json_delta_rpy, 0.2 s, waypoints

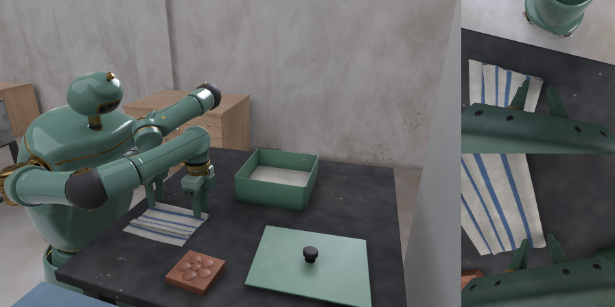R 570 15 27, 0 0 -100, -13 99 0, 36. L 414 1 29, 0 0 -100, -13 99 0, 36. Base. Camera 1077 -669 546, -47 80 -38, 87 49 -3

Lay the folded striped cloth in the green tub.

{"right": {"position": {"x": 0.7, "y": 0.0, "z": -4.7}}, "left": {"position": {"x": -0.3, "y": 0.1, "z": -5.6}}, "base": {"forward": 0.0, "left": -0.1, "turn_left": 0.0}}
